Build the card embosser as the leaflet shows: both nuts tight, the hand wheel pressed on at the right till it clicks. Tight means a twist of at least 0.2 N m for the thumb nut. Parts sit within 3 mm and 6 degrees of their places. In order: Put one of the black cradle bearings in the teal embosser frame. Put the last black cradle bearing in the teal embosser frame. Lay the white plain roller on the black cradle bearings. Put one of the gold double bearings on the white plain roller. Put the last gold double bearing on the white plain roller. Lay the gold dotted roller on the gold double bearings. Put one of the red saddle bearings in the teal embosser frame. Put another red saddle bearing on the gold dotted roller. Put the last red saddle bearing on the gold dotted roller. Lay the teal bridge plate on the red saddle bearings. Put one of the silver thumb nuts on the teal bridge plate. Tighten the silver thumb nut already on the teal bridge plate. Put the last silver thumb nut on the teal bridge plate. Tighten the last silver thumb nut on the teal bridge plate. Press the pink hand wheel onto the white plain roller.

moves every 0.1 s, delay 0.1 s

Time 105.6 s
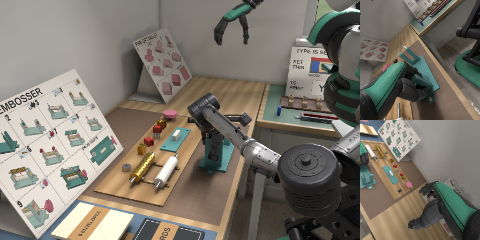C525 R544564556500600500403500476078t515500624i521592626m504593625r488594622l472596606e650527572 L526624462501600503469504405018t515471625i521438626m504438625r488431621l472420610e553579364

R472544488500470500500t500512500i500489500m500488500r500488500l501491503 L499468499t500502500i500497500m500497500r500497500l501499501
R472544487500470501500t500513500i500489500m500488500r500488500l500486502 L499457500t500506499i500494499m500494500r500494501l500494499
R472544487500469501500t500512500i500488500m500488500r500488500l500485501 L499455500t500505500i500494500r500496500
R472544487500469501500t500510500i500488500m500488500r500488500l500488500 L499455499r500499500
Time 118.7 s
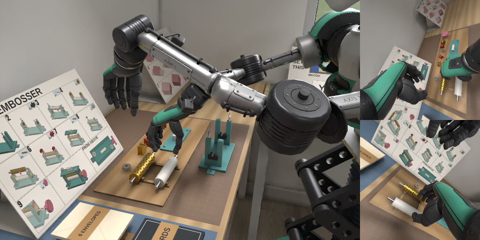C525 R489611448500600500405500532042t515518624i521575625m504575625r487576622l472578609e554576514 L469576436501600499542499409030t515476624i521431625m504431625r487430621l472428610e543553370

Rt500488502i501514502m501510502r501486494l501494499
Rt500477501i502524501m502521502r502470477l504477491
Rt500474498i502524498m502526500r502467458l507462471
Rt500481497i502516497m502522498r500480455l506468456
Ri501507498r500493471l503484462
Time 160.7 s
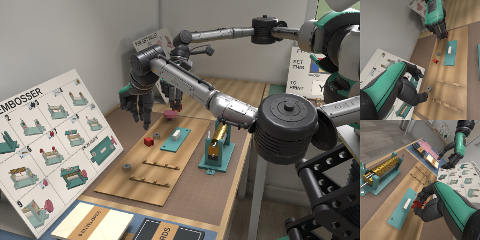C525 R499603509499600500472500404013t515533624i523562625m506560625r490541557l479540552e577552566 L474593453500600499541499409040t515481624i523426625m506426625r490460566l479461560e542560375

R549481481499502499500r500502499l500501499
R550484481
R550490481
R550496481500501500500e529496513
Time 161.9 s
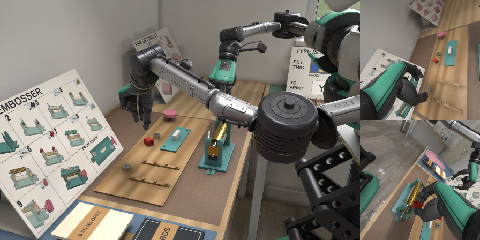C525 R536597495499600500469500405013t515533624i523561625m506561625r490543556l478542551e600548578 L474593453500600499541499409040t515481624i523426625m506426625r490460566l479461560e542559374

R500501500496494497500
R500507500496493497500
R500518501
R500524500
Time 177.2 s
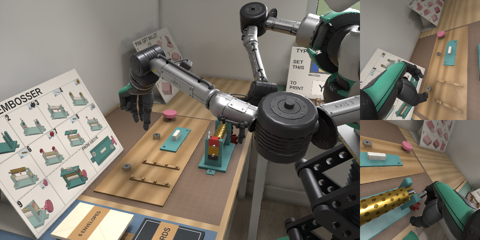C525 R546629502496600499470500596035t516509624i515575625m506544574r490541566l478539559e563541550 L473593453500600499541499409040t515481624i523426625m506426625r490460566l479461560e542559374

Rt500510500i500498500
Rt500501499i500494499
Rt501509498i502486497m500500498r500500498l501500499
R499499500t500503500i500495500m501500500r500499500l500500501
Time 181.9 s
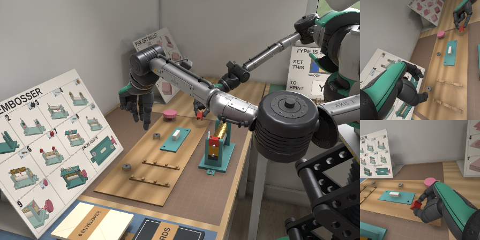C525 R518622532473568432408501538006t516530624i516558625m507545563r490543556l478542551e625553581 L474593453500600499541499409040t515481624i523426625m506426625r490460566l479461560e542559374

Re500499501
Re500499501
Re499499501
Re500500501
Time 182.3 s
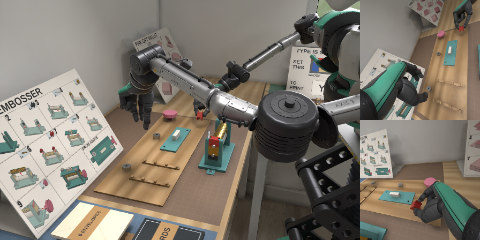C525 R518622532473568432408501538006t516530624i516558625m507545563r490543556l478542551e625552581 L474593453500600499541499409040t515481624i523426625m506426625r490460566l479461560e542559374

Re500500501
Re500500500
Re500500501
Re500500501
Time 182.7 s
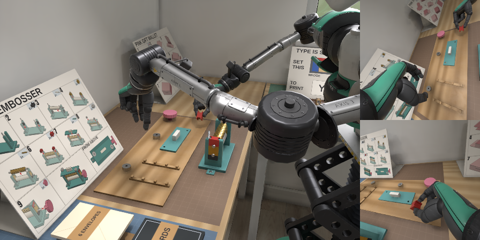C525 R518621532473568432408501538006t516530624i516558625m507545563r490543556l478542551e625552581 L474593453500600499541499409040t515481624i523426625m506426625r490460566l479461560e542559374

Re500500501
Re500499501
Re500499501
Re500499501
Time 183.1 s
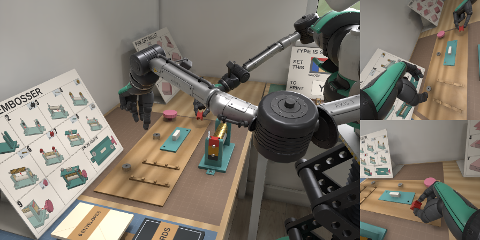C525 R518622532473568432408501538006t516530624i516558625m507545563r490543556l478542551e625552581 L474593453500600499541499409040t515481624i523426625m506426625r490460566l479461560e542559374

Re500500501
R501501504499498500500e501499501
R501501505499495500500e500500501
R498500504498492502500e496501500
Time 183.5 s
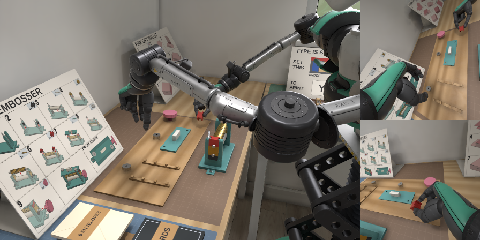C525 R518622533474568431407501536006t516530624i516558625m507545563r490543555l478542551e625552581 L474593453500600499541499409040t515481624i523426625m506426625r490460566l479461560e542559374

R496501501497491502500e443437492
R494500501496489502500
R494502502496488502500
R494502502495489502500
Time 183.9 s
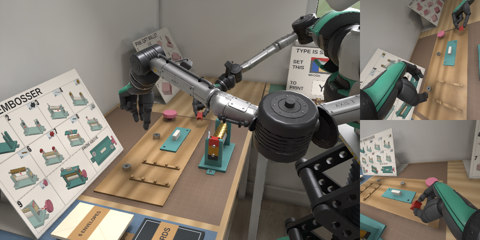C525 R517623534482565426403501524006t516530624i516558625m507545563r490543555l478542551e622553581 L474593453500600499541500409040t515481624i523426625m506426625r490460566l479461560e542559374

R496504503495492502500
R497506503495494501500
R498507502494495501500
R498508503493496501500
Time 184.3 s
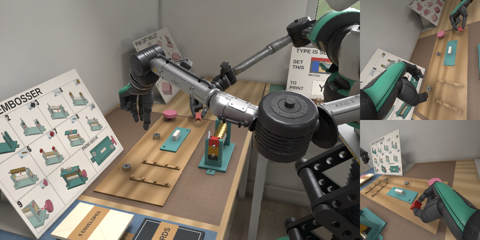C525 R516624534488560421401501515006t516530624i516558625m507545563r490543555l478542551e618556581 L474593453500600499541499409040t515481624i523426625m506426625r490460566l479461560e542559374

R498509503493497501500
R498510503494498501500
R499510501
R500509500
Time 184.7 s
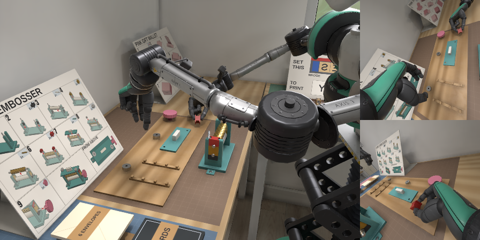C525 R515628535491553416401500511006t516530624i516558625m507545563r490543555l478542551e617564579 L474593453500600499541499409040t515481624i523426625m506426625r490460566l479461560e542559374

hold
hold
hold
Rt502514496i502486495
Rt500501500i500499500
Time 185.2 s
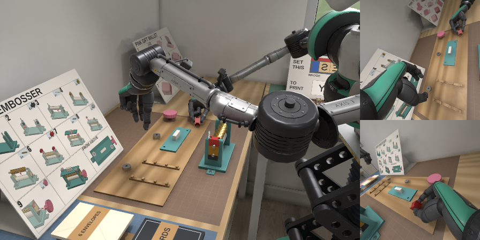C525 R515629535491553416401500511006t516530624i516558625m507545563r490543555l478542551e617566579 L474593453500600499541499409040t515481624i523426625m506426625r490460566l479461560e542559374

Rt500499500i500501500
Rt500499500i500501500
Rt500499499i500502499
Rt500498500i500502500
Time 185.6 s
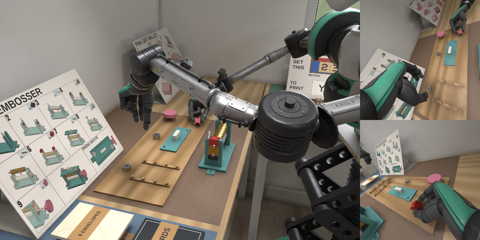C525 R515629535491553416401500511010t516528624i516560626m507545563r490543555l478542551e617566579 L474593453500600499541499409040t515481624i523426625m506426625r490460566l479461560e542559374

Rt500493500i499511500m500500502r500499502l500499501
Rt499492500i499511500m500501504r500498506l501498505
Rt500495500m500499505r500498504l500499504
Rt500499500m500499508r500500505l500500505
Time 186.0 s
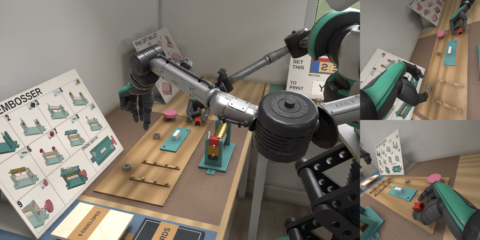C525 R515629535491553416401500511022t515521624i515571625m507545567r490541560l478540554e617566579 L474593453500600499541499409040t515481624i523426625m506426625r490460566l479461560e542559374

Rr500499505l500499504
Rl501499505
R500496500t500501500m499500502l501499504
R500488500r500500502l501500503e504496501
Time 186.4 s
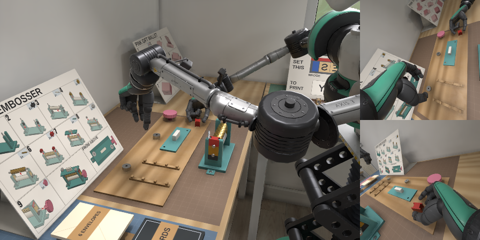C525 R515629535491553416401500511021t515522624i515572625m507544573r490540565l479539559e617566579 L474593453500600499541499409040t515481624i523426625m506426625r490460566l479461560e542559374

R500481499502499500500m500500502e506492502
R501481498507499499500m500500501l500501500
R501484498512500499500i500499500l500500499
R501488499514500499500
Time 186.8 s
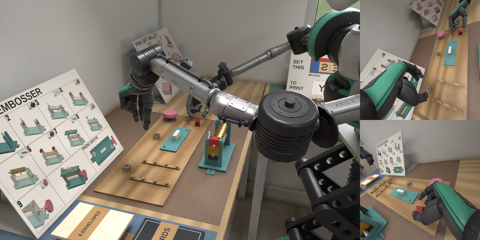C525 R515623535492560420401500510021t515522624i515572625m506544574r490540566l479539560e619561580 L474593453500600499541499409040t515481624i523426625m506426625r490460566l479461560e542559374

R501490499514500499500
R500491499514499498500
R500491498515499498500
R500492498515500499500
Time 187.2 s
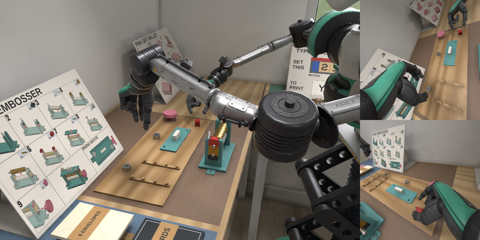C525 R515619535494575434400501510020t515522624i515572625m506544574r490540566l479539560e620556581 L474593453500600499541499409040t515481624i523426625m506426625r490460566l479461560e542559374

R500492498515500499500
R500492498515499499500
R500492498515499499500
R501493498515500499500
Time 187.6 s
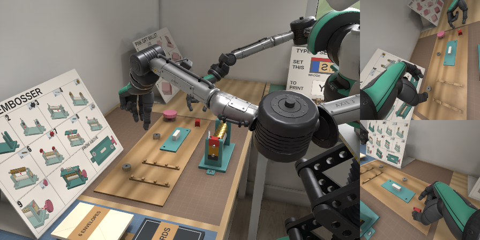C525 R515617535495586448400500509020t515522624i515572625m506544574r490540566l479539560e620554581 L474593453500600499541499409040t515481624i523426625m506426625r490460566l479461560e542559374

R500493498515500499500
R500493498515500499500
R500493498514500499500
R500494497514500499500
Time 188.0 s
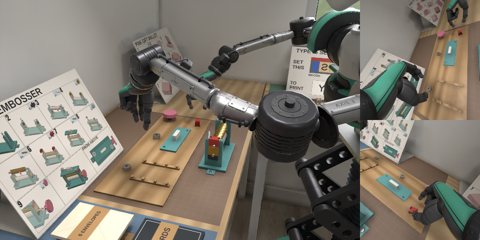C525 R516615535497594467400500509020t515522624i515572625m506544574r490540566l479539560e619554581 L474593453500600499541499409040t515481624i523426625m506426625r490460566l479461560e542559374

R500494497515499498500
R500494497515499498500
R500494498515500499500
R500495498514500499500
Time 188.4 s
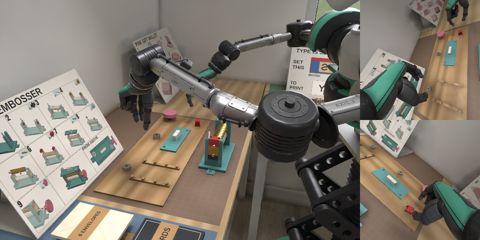C525 R516613534499599489400500509020t515522624i515572625m506544574r490540566l479539560e615558580 L474593453500600499541499409040t515481624i523426625m506426625r490460566l479461560e542559374

R500495499512500499500
R501497499
hold
hold
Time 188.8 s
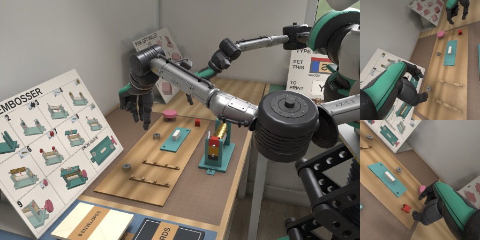C525 R516611534500600500400500509020t515522624i515572625m506544574r490540566l479539560e612560579 L474593453500600499541499409040t515481624i523426625m506426625r490460566l479461560e542559374

hold
R499501498i500499500
R498501495501500500500t500507499i501492499m500500499r500500499l500500499
Rt500501500i500498500m500500501r499500500l499500500
Rt500506499i500494499m500500499l500500499
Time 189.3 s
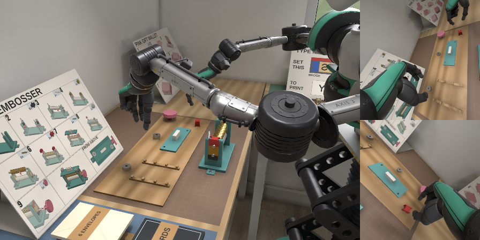C525 R515612533500600500400500509016t515525624i515568625m506544574r490540566l479539559e611561579 L474593453500600499541499409040t515481624i523426625m506426625r490460566l479461560e542559374

Rt500499501i500502501m500500501r500500501l500500501
Ri500502500
R500500500
Rt500498500i500503500m500500501
Rt500491501i500511502m499501511
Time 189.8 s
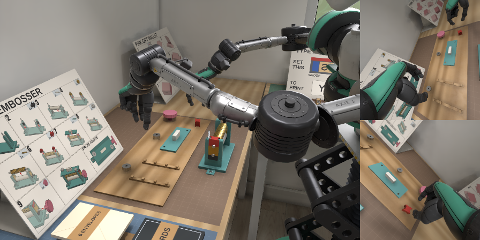C525 R515612533500600500400500509016t515525625i516569625m506544574r490540566l479539560e611561579 L474593453500600499541499409040t515481624i523426625m506426625r490460566l479461560e542559374

Rt499478502i502523502m499510532
Rt500472500i506530499m498539547
Rt500473498m500561539
Rt501482496i504513497m501553519
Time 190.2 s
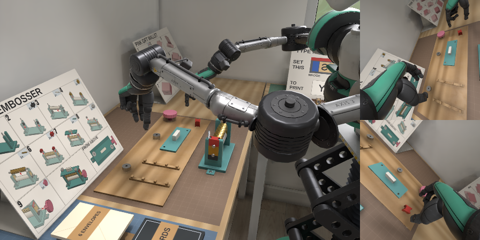C525 R515612533500600500400500509063t515502626i519596627m505563616r490540566l479539560e611561579 L474593453500600499541499409040t515481624i523426625m506426625r490460566l479461560e542559374

Ri503507499m502529503
Rm501510499
hold
Ri501501500
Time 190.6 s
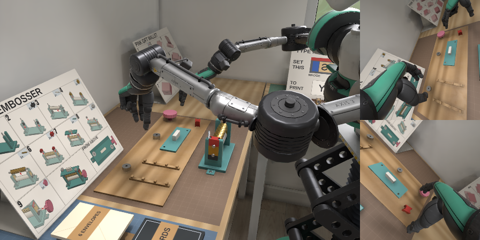C525 R515612533500600500400500509096t515488623i523605624m506606625r490540566l479539560e611561579 L474593453500600499541499409040t515481624i523426625m506426625r490460566l479461560e542559374

hold
hold
hold
hold
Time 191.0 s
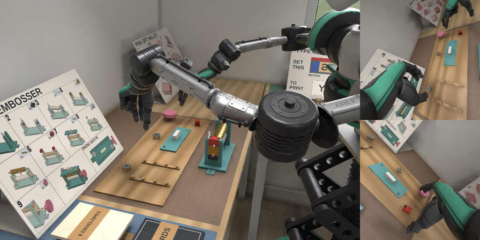C525 R515612533500600500400500509096t515488623i524606624m506607625r490540566l479539560e611561579 L474593453500600499541499409040t515481624i523426625m506426625r490460566l479461560e542559374

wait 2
R500504500500501500500t500509502i500497501m500497500
R500510500t500514502i500492501m500491500
R500519500t500517501i500489501m500488500
R500524501t499513500i500488500m500488500
R500528501t499511500i500489500m500488500
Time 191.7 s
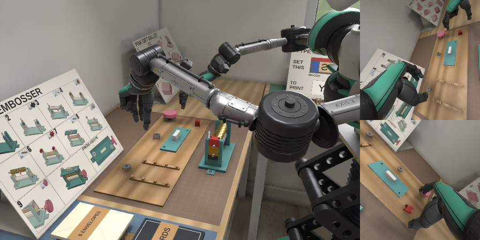C525 R515616533500600500400500510083t516500625i524598626m506599625r490540566l479539560e611563579 L474593453500600499541499409040t515481624i523426625m506426625r490460566l479461560e542559374

R500529500t499512500i500489500m500488500
R500525499t500515500i500488500m500488500
R500518499t500514500i500489500m500488500
R500509500i500488500m500488500
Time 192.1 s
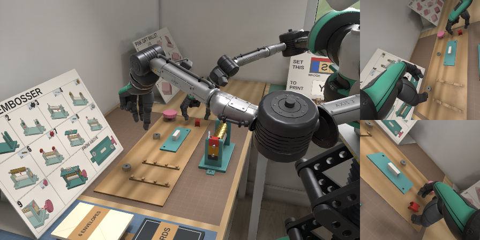C525 R515628533500600500400500510049t515518624i524582625m506582625r490540566l479539560e610567578 L474593453500600499541499409040t515481624i523426625m506426625r490460566l479461560e542559374

Rt500502500i500489500m500489500
R500500500t500501500i500495500m500495500
Rt500499500m500499500
Rt501508498i500497499m500497499r500500499l500500499
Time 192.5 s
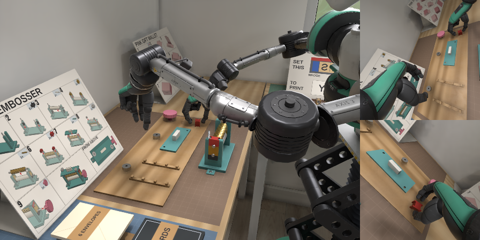C525 R515629533500600500400500510033t515523625i524571626m506571625r490540566l479539560e610567578 L474593453500600499541499409040t515481624i523426625m506426625r490460566l479461560e542559374

Rt500504500i500494500m500495500
Rt500504500i500495500
Rt500501501i500496501m500496501
Rt500503500i500495500m500495500
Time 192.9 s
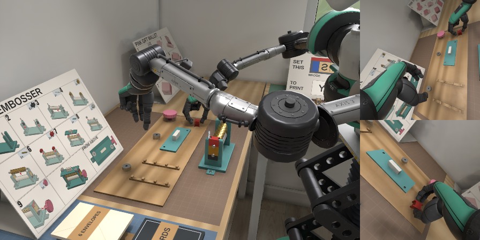C525 R515629533500600500400500510024t515528624i524566625m506567625r490540566l478539559e610567578 L474593453500600499541499409040t515481624i523426625m506426625r490460566l479461560e542559374

Rt500504500i500494500m500495500
Rt500504500i500493500m500494500
Rt500504500i500494500m500495500
Rt500504499i500497499m500498499
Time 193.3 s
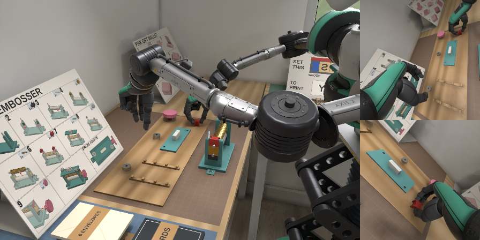C525 R515629533500600500400500510017t515530625i524562626m506562626r490540566l478539559e610567578 L474593453500600499541499409040t515481624i523426625m506426625r490460566l479461560e542559374

Rt502516495i499493497m500494497r500500498l501500499
Rt503526490i498489495m500490494r500500497l501500497
Rt503529488i497487494m499488493
Ri497485495m499486494r500500497
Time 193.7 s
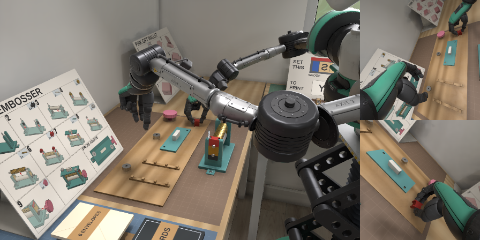C525 R515629533500600500400500510014t515532624i524560626m506561625r490540564l479539558e610567578 L474593453500600499541499409040t515481624i523426625m506426625r490460566l479461560e542559374

Ri497485494r500500497l501501498
Rt503527489l501501498
R501499500r500500497l500501498
R501496500
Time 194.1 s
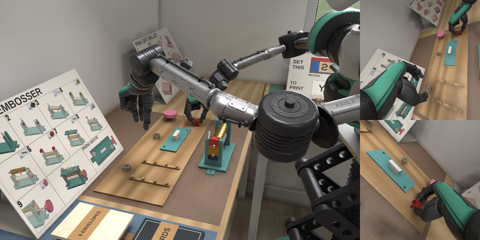C525 R515629533500600500400500510013t515532624i524560625m506561625r490540561l479540555e610567578 L474593453500600499541499409040t515481624i523426625m506426625r490460566l479461560e542559374

R501488500r500501497l500500498
R501476500
R502465497500497500500l500501498
R505457491500491500500
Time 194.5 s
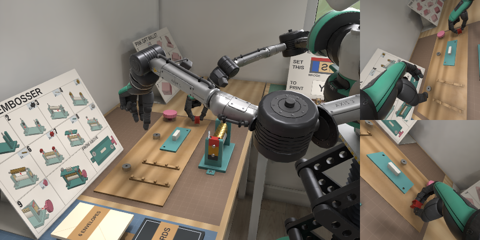C525 R515625533500600500400500510013t515532624i524560625m506561625r490541558l479540553e611565578 L474593453500600499541499409040t515481624i523426625m506426625r490460566l479461560e542559374

R510457482500482500500r499501499
R515461472500472500500
R518466465499465500500
R519468463499461499500r500501499l500501499
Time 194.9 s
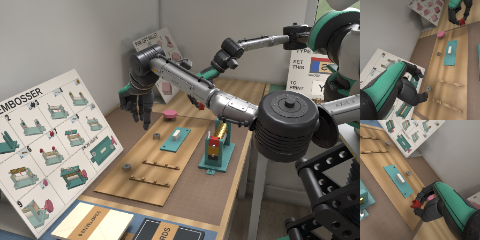C525 R520607525500600501402500481013t515532624i523560625m506561625r490542557l478541552e613559580 L474593453500600499541499409040t515481624i523426625m506426625r490460566l479461560e542559374

R519472464499461499500e492496499
R519479463500461500500
R519487462499461500500
R520495460499461499500
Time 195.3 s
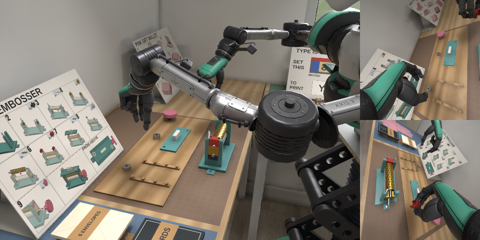C525 R526598512500600501421500439013t515532624i523560625m506561625r490542556l478542551e611558579 L474593453500600499541499409040t515481624i523426625m506426625r490460566l479461560e542559374

R519502463499464499500
R516507469500469500500
R511507479500478500500
R506504489
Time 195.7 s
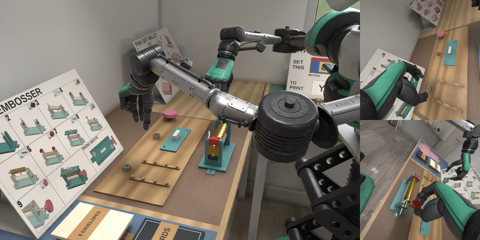C525 R534597498500600500460500408013t515532624i523560625m506561625r490542556l478542551e602564576 L474593453500600499541499409040t515481624i523426625m506426625r490460566l479461560e542559374

R502501497499497499500
hold
hold
R500500500499501501500
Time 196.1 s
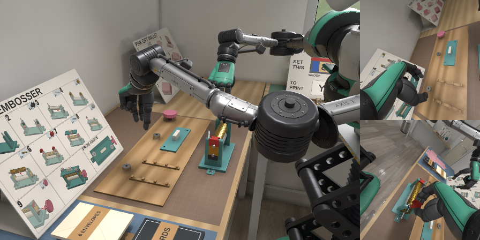C525 R535598495500600500469500405013t515532624i523560625m506561625r490542556l478542551e599566575 L474593453500600499541499409040t515481624i523426625m506426625r490460566l479461560e542559374

R500502501498502502500
R500510501498501502500
R500519500
R501521500
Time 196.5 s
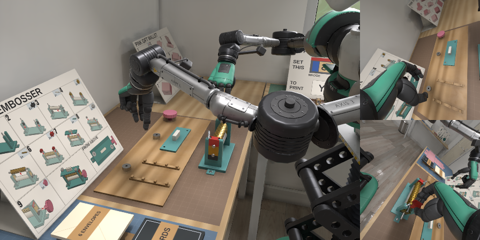C525 R535601495498600498468497405013t515532624i523560625m506561625r490542556l478542551e602566576 L474593453500600499541499409040t515481624i523426625m506426625r490460566l479461560e542559374

R501517500
R500514500
R500512499
R501508499
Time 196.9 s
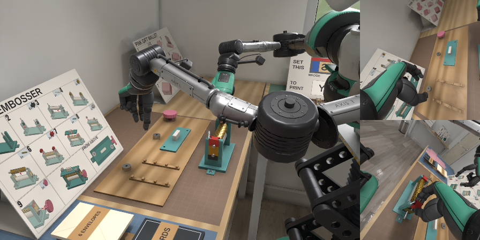C525 R535607495498600498468497405013t515532624i523560625m506561625r490542556l478542551e603568576 L474593453500600499541499409040t515481624i523426625m506426625r490460566l479461560e542559374

hold
hold
Rt502521492i499489496m499490495 Lt500497500i500503500m500503500
R501499499t501507498i500496499m500496499 Lt500495500i500505500m500505500
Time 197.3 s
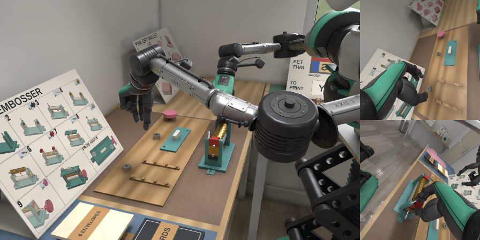C525 R535609495498600498468497405013t515532624i523560625m506560625r490542556l478542551e603568576 L474593453500600499541499409040t515481624i523426625m506426625r490460566l479461560e542559374

Rt500499500i500501500m500501500
R501498500t500499500i499502500 Lt500496500i500504500m500505500
R501498500t500499500i499502500m500502500 Lt500499500i500501500m501500500
R501497500t500499500i500502500m500503500 Lt501493499i500504499m500503499l500500499
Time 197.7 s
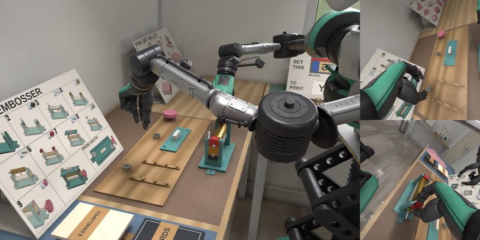C525 R535609495498600498468497405017t514530624i523562626m506562626r490542556l478542551e603568576 L473593453500600499541499409029t515476624i523432625m506432625r490460566l479461560e542559374

Rt500495500i500505500m500506500r500499501l500499501 Lt500499500i500501500m500501500l500500499
R500495500i500506500m500506500r500497503l500500503 Lt500495499i500503499m500503499
R499483500r500498506l500499504 Lt501485496i499508498m500508498r500499498l500500498
R498470502500501500500t501499500m500501500l501498506 Lt500497500i500501500m500501500r499500500l500500501
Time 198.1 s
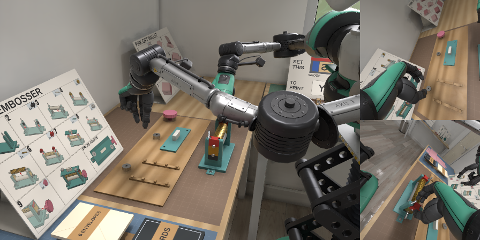C525 R535606495498600497468497405028t514525624i523568626m506568626r490540559l478542553e602567576 L474593453500600499541499409019t515469623i523436624m506435624r490460565l479461559e542559374

R494467512500502500500 Lt500504501i500497501m500498501l500500501
R489473524500504500500r500500502l500499502 L502501503500499500500
R482484537500506500500r500500502l500500502 L507507516500493500500r500500501
R476493545501507499500r500500502 L514513532500486500500
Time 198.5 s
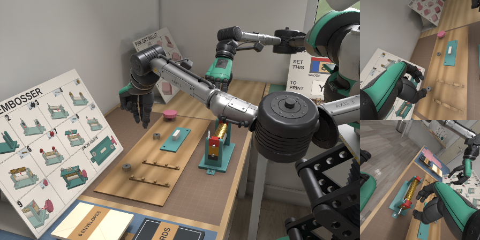C525 R531595503498600498463497407028t515525624i523568626m506568626r490540563l478540558e604563577 L474594455500600500545500411025t515473624i523433625m506433625r490460566l479461560e542559375

R473498549501508499500r500500502e505492503 L519518543500481500500
R471498550501508499500r500500502e502494502 L520518547500479500500
R471498550500508500500r500500502l501499501 L520518548500478500500
R471498549500508499500 L520517549500478501500
